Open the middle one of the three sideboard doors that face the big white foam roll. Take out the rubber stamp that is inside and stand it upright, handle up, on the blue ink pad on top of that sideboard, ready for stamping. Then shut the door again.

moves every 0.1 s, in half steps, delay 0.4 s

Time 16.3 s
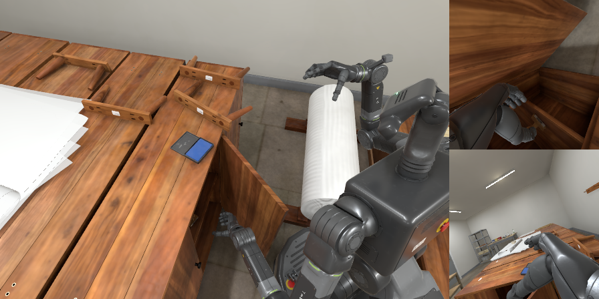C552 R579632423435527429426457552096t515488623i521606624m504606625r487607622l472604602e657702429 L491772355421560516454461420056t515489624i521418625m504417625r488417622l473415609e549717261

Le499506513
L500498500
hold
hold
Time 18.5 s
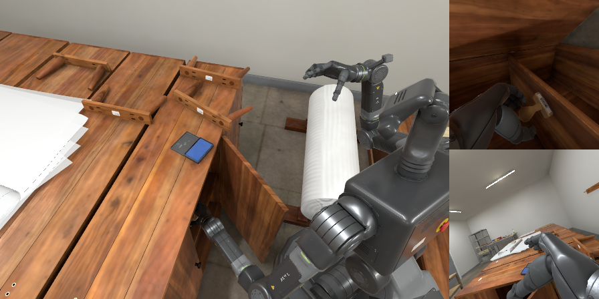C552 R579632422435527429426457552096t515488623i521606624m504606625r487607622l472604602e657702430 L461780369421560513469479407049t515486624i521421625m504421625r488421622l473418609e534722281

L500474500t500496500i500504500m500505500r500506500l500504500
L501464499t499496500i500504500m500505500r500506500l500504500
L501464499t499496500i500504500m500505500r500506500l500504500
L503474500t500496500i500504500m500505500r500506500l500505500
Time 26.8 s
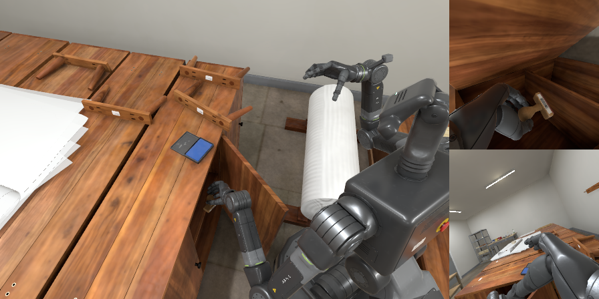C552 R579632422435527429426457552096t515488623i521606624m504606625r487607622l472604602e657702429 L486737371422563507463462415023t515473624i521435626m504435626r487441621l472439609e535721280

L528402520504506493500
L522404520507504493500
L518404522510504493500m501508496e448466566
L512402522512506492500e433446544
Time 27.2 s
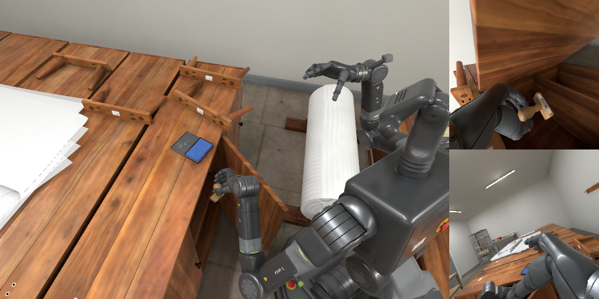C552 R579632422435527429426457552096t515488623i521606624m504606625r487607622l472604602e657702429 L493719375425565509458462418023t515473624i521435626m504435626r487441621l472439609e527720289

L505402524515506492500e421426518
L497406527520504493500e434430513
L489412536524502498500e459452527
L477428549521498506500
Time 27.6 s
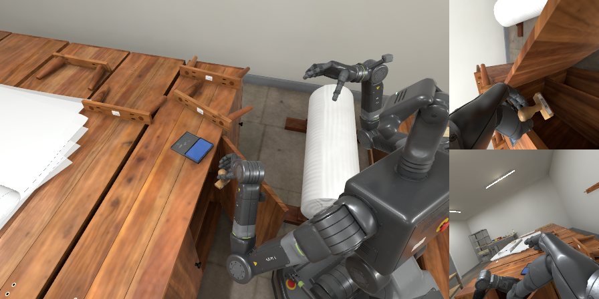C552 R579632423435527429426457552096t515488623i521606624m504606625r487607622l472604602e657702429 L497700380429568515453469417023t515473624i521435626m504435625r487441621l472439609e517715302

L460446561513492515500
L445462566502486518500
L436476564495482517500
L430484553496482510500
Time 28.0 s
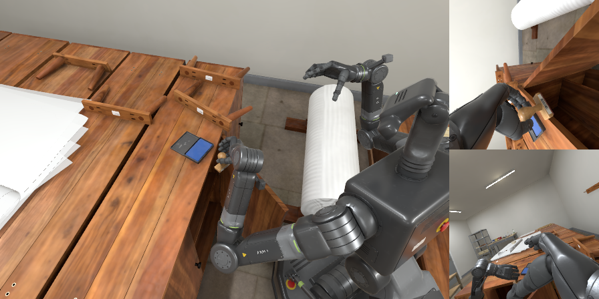C552 R579632422435527429426457552096t515488623i521606624m504606625r487607622l472604602e657702429 L496682387431568526450482415023t515473624i521435626m504435625r487441621l472439609e504702307

L431490543499484504500
L446500526501488499500
L464510516503494497500
L482512505e507512501
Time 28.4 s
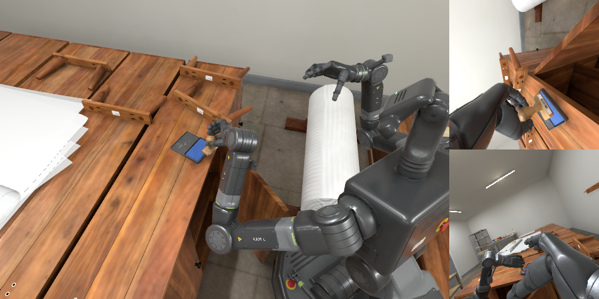C552 R579632423435527429426457552096t515488623i521606624m504606625r487607622l472604602e657702429 L484675399422559519462478410023t515473624i521435626m504435625r487441621l472439609e500695318

hold
L501500499501500501500
hold
hold
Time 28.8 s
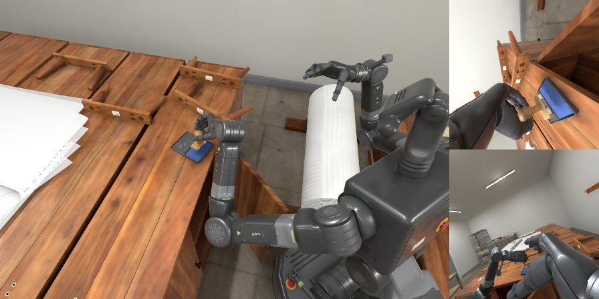C552 R579632422435527429426457552096t515488623i521606624m504606625r487607622l472604602e657702429 L474676404421560513468479408023t515473624i521435626m504435625r487441621l472439609e499693323

L501500499
L503504500
L504508498
L504508498
L504508498
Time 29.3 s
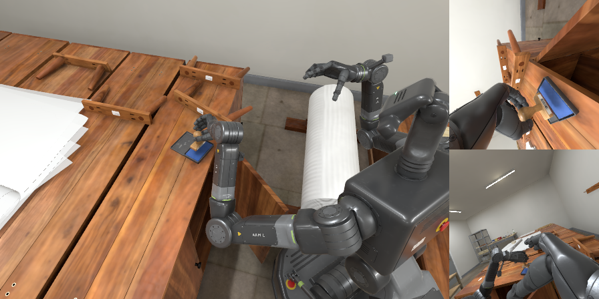C552 R580632422435527429426457552096t515488623i521606624m504606625r487607622l472604602e657702430 L473677404421560514468479408023t515473624i521435626m504435625r487441621l472439609e500694323

L503508500
L503510500
L503510497
L503508497
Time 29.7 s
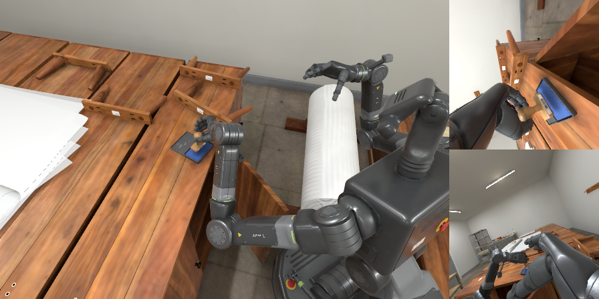C552 R579632423435527429426457552096t515488623i521606624m504606625r487607622l472604602e657702430 L474678404421560514468479408023t515473624i521435626m504435625r487441621l472439609e501695322

L501506499
L503504500
L503504500
L501504499
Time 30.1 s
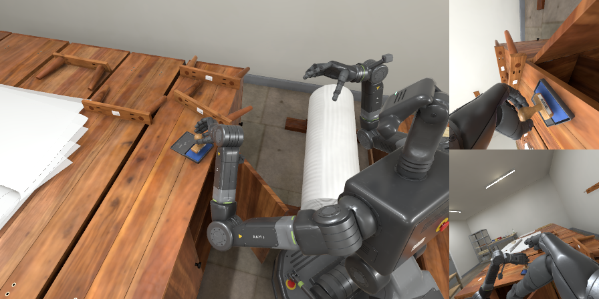C552 R579632422435527429426457552096t515488623i521606624m504606625r487607622l472604602e657702429 L474681404421560514468479408023t515473624i521435626m504435625r487441621l472439609e501696321

L501506499
L501504499
L503504500
L503506500
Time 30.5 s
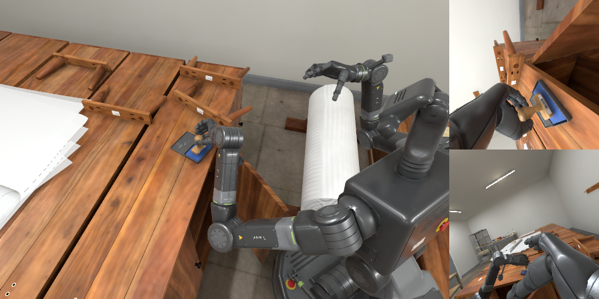C552 R579632422435527429426457552096t515488623i521606624m504606625r487607622l472604602e657702429 L474683404421560514468479408023t515473624i521435626m504435625r487441621l472439609e502697320

L501498499
L501496499
hold
hold
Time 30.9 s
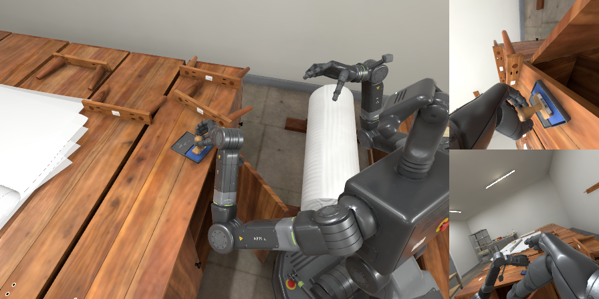C552 R580632422435527429426457552096t515488623i521606624m504606625r487607622l472604602e657702429 L474684404421560514468479408023t515473624i521435626m504435625r487441621l472439609e502698319

hold
hold
Rt500502501i500498501m500498500r500498500l500499501 Lt501483496i500511497m500506498
Rt500507501i500493501m500492500r500492500l500495503 Lt500494499i500504499m500502499
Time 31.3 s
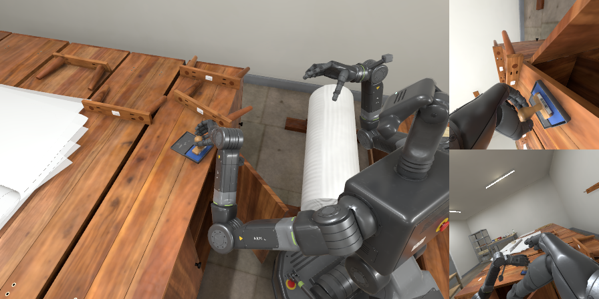C552 R579632423435527429426457552096t515488623i521606624m504606625r487607622l472604602e657702429 L474684404421560514468479408023t515474624i521436626m504435625r487441621l472439609e502698319

Rt500511501i500489501m500488500r500488500l500492504 Lt500501500i500499500m500499500
Rt500512500i500487500m500488500r500488500l500492504 Lt500501500r500498500l500498500
Rt500512500i500489500m500488500r500488500l501492504 Lt500501500i500498500m500498500r500497500l500497500
Rt500512500i500489500m500488500r500488500l501493503 Lt500502500i500498500m500498500r500496500l500496500
Rt500502500i500499500m500497500r500494500l501492502 Lt500504500i500494500m500495500r500494500l500494500
Rt500510500i500495500m500499500r500495500l500493501 Lt500510500i500489500m500490500r500487500l501487500
Rt500501500i500499500m500498500r500499500l500498500 Lt500512500i500486500m500486500r500482500l499483501
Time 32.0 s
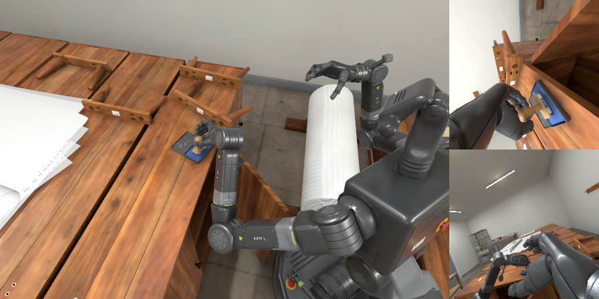C552 R580632422435527429426457552085t515497624i521596626m504597625r488597622l472598606e657702429 L474684404421560514468479408026t515476624i521434626m504434625r487441621l472439609e502698319

Rt500505500i500495500m500495500r500496500l499497500 Lt500509500l500485500
Ri500496500m500495500 Lr500490500l500490500
Rt500509500i500495500m500499500r500498500l500497500 Ll501496499
Rt501521497i500490499m500496499
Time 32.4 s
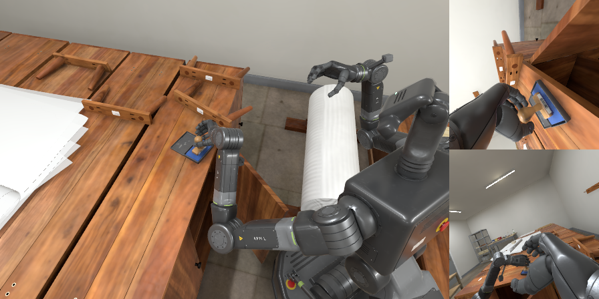C552 R579632422435527429426457552064t515508624i521587625m504587625r488585622l473587609e657702430 L474684404421560514468479408036t515480624i521428626m504429625r487433621l472431609e502698319

Rt500499500i500500499m500499500
R500500497i500503500m500499500 L504496498
R485514489505506494500 L517482496
R465534479511512488500 L529466494
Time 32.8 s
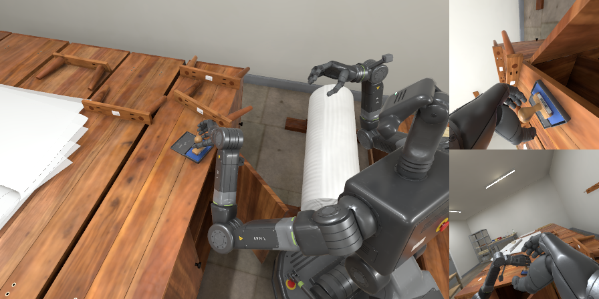C552 R580632422435527429426457552053t515513624i521581625m504582625r488581622l472584609e657702430 L474684404421560514468479408056t515489624i521418626m504418625r487417621l472415610e502698319

R446554467519518482500 L538452494
R433568460523522481500 L538446494
R427576458525524482500e477516484 L531426496500504503500
R429580459526524486500e469526474 L522408496502508507500
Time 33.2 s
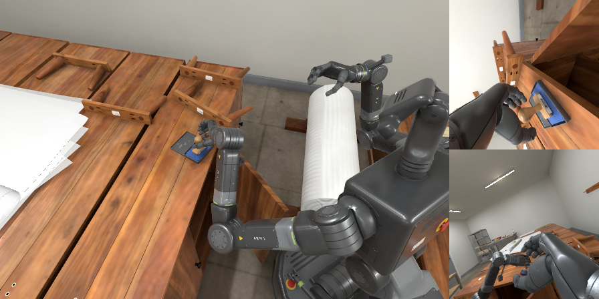C552 R578633422434529430426458553052t515514624i521581625m504581625r488581622l473583609e657702429 L475683404421560514468479408056t515489624i521418626m504418625r487417621l473415609e502697320

R432584459529522492500e473536462 L521394498505510510500
R435588462531522496500e481546450 L524396500506510511500
R443594464533516506500e499560434 L521412501502508513500e484440529
R450602465533510514500 L514434499496506513500e479440514
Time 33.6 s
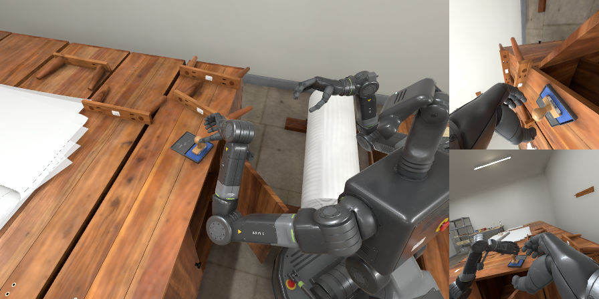C552 R565647416430546445429459557053t515513624i521581625m504581625r488581622l473583609e656704428 L482672403421559515467479408056t515489624i521418626m504418625r487417621l473415609e500693325

R463608469532500521500 L507462498495502509500e485458502
R476610473531492523500
R489616474528484520500 L503494500
R495616473522480517500
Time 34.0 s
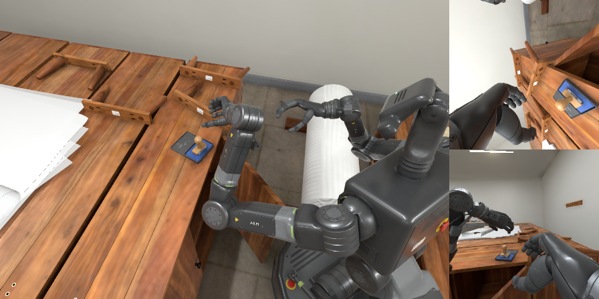C552 R552665409425557467435449557053t515513624i521581625m504581625r488581622l473583609e652713418 L486652403418553522463479410056t515489624i521418626m504418625r487417621l473415609e497681333

R497614473517476511500
R499612472514474505500
R497608473513474498500
R497608473511476491500
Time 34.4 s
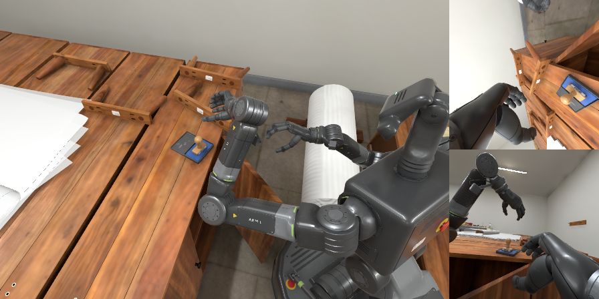C552 R545688403419553475442430541053t515513624i521581625m504581625r488581622l473583609e665722406 L486647403416550521463475411056t515489624i521418626m504418625r487417621l473415609e495675333

R496592475509480487500
R496574478508484488500
R498542485505490491500
hold
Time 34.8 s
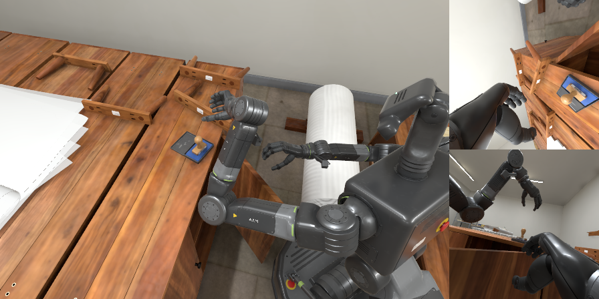C552 R544711397422553467439424522053t515513624i521581625m504581625r488581622l473583609e673714417 L486647403416550521463475411056t515489624i521418626m504418625r487417621l473415609e495675333

hold
hold
hold
hold
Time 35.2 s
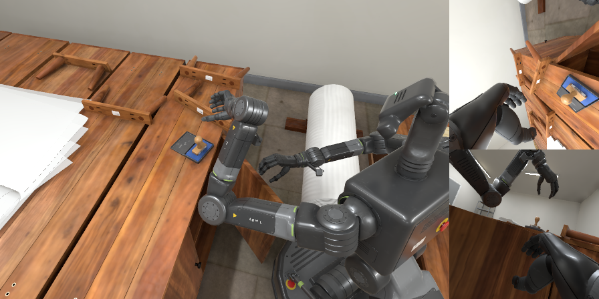C552 R544727392430560462432427511053t515513624i521581625m504581625r488581622l473583609e669707425 L486647403416550521463475411056t515489624i521418626m504418625r487417621l473415609e495675333

R501494499
hold
hold
hold
R491496486
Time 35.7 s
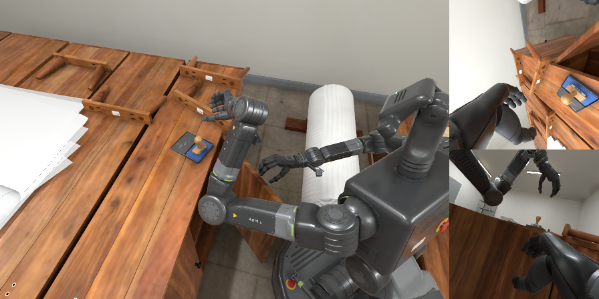C552 R544728392430561462431428510053t515513624i521581625m504581625r488581622l473583609e669706426 L486647403416550521463475411056t515489624i521418626m504418625r487417621l473415609e495675333

R478496474499502501500
R469498466
R465498468500502500500
R456498462501504499500
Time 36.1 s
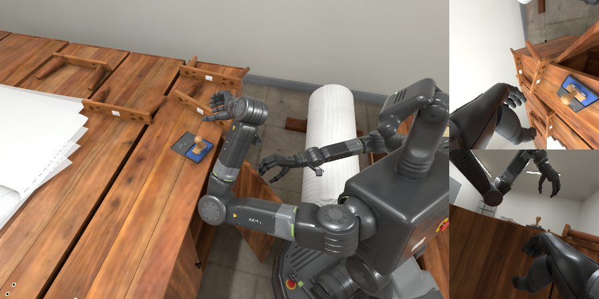C552 R544727392431561462431428510053t515513624i521581625m504581625r488581622l473583609e669706426 L486647403416550521463475411056t515489624i521418626m504418625r487417621l473415609e495675333

R444498454500504500500
R434498453500504500500
R429498456 L501498499
R426498462500504500500
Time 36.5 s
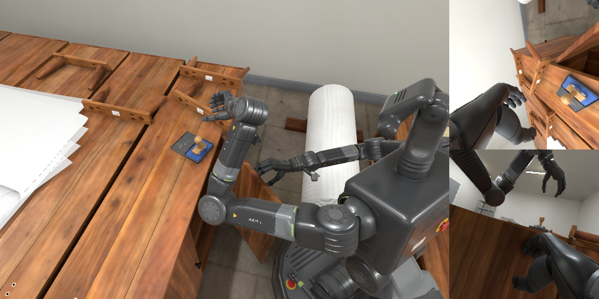C552 R537727386430560462432428512052t515513624i520579625m504581625r488581622l473583609e664712420 L486647403416550521463475411056t515489624i521418626m504418625r487417621l473415609e495675333

R425498466501504501500i501502500
R425496472501504501500
R423496478500504500500i500501500
R426496483500504500500
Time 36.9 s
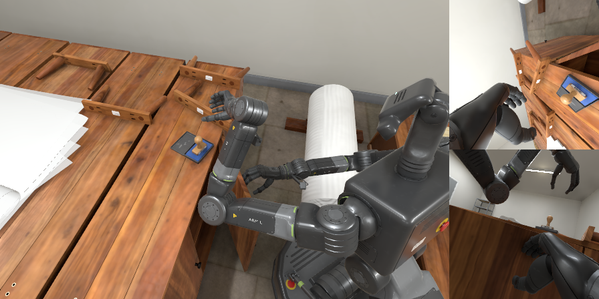C552 R523727377429561464432428513053t515513624i521580625m504581625r488581622l473583609e652720409 L486647403416550521463475411056t515489624i521418626m504418625r487417621l473415609e495675333

R430498487500504500500i500499500
R443498491501504501500i500499500
R455496496500504500500
R466496499
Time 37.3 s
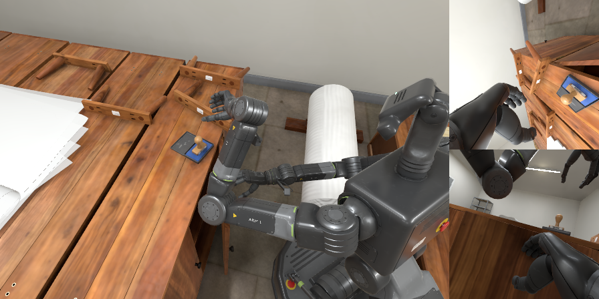C552 R507727372428560465432428515054t515512624i521582625m504580625r488581622l473583609e637720400 L486648403416550521463475411056t515489624i521418626m504418625r487417621l473415609e495675334

R472496501500502500500
R479498499
R482496499
R486496501500502500500
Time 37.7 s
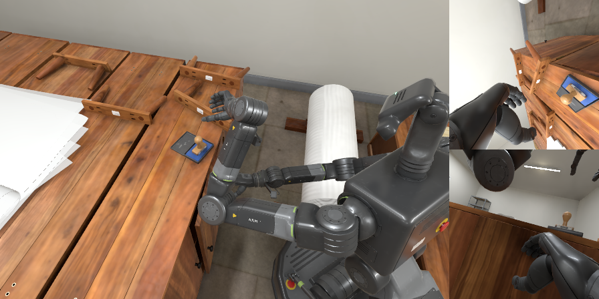C552 R496727371428560467433428516053t515512624i521581625m504581625r488581622l473583609e625717396 L486648403416550521463475411056t515489624i521418626m504418625r487417621l473415609e495675334

R489498500
hold
R503496500
R521490501
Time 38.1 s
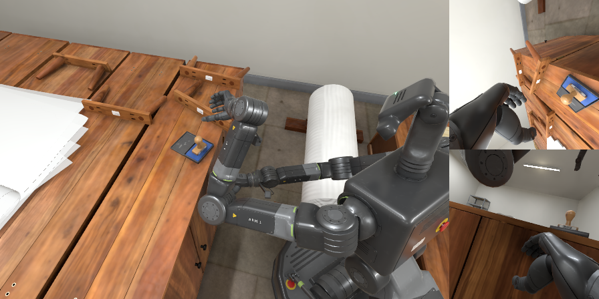C552 R491727371427560467433428517053t515512624i521581625m504581625r488581622l473583609e620714395 L486648403416550521463475411056t515489624i521418626m504418625r487417621l473415609e495675334

R541480502r500503500e539520511
R565470503r500501500e557528520
R579462502e567528521
R579462502r500499500
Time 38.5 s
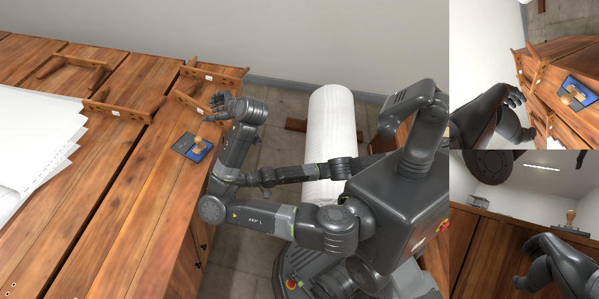C552 R490727371427560468433428517053t515512624i521581625m504581625r488580622l473583609e618713394 L486648403416550521463475411056t515489624i521418626m504418625r487417621l473415609e495675334

R575464501
R559474500
R543480501
R524488500
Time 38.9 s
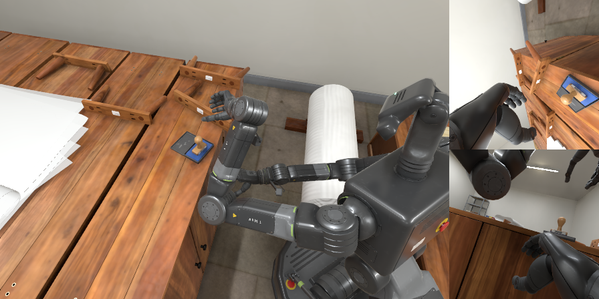C552 R503721372427561468433428517053t515512624i521581625m504581625r488582622l473583609e629719396 L486648403416550521463475411056t515489624i521418626m504418625r487417621l473415609e495675334

hold
hold
hold
hold
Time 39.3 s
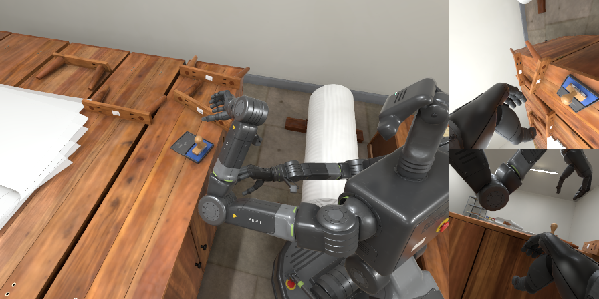C552 R514716372427561468433428517053t515512624i521581625m504581625r488581622l473583609e639722398 L486648403416550521463475411056t515489624i521418626m504418625r487417621l473415609e495675333

hold
hold
hold
hold
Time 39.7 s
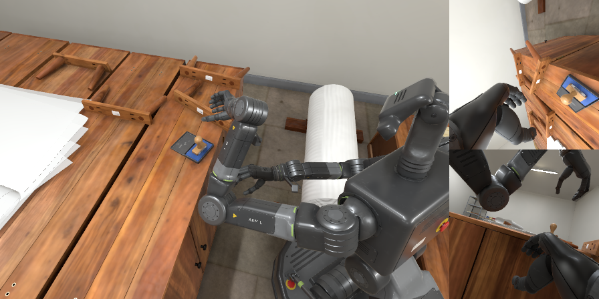C552 R514716372427561468433428517053t515512624i521581625m504581625r488581622l473583609e640722399 L486648403416550521463475411056t515489624i521418626m504418625r487417621l473415609e495675333

hold
hold
hold
hold
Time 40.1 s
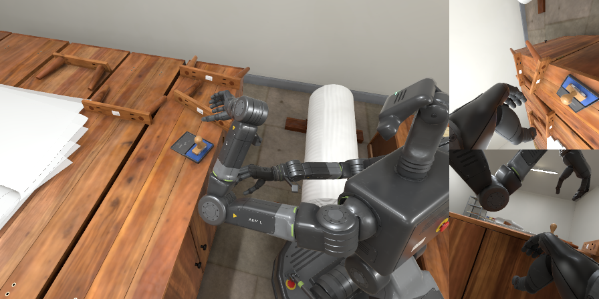C552 R514716372427561468433428517053t515512624i521581625m504581625r488581622l473583609e640722399 L486648403416550521463475411056t515489624i521418626m504418625r487417621l473415609e495675333

done
